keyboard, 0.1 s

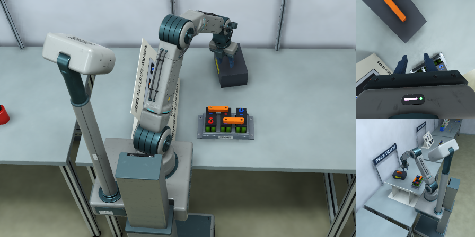R 126 1451 1437, 13 99 7, 85 -7 -52, 45. Base. Camera 1660, -4 79 62, 100 5 0

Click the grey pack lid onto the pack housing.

> d2 w10 k1 q4 j1
